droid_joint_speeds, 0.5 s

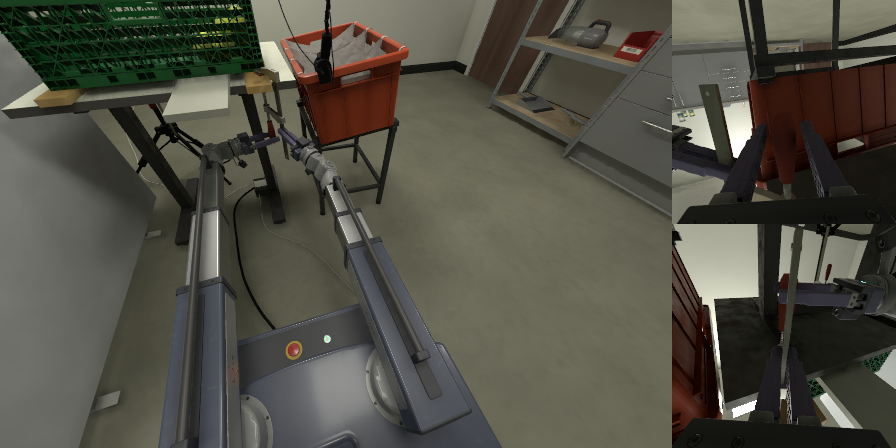R joints 0 88 106 118 -30 -114, 850 -70 575, 87 44 23, -45 89 0, 6. L joints 2 203 213 90 -76 -90, 928 -36 520, 26 -97 0, 97 26 0, 43. Torso joints 30. Camera 35 -23 978, 62 -19 -76, -29 -96 0

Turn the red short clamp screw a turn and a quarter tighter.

[0.00, 0.000, 0.000, 0.00, 0.00, 0.00, 1.00, 0.00, 0.024, 0.023, 0.00, -0.21, 0.00, 0.83, 0.000]
